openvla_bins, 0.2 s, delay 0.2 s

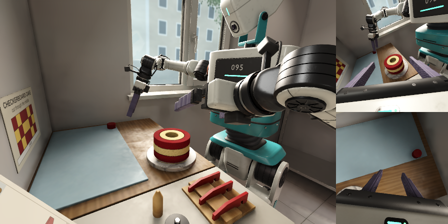R -188 0 787, -38 90 21, -6 -25 97, 70. L 93 -4 427, -28 13 95, 95 14 26, 128. Base. Camera 1209, 2 -96 -26

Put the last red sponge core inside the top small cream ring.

99 128 154 127 138 127 139 128 128 128 128 128 128 255 128 128 128
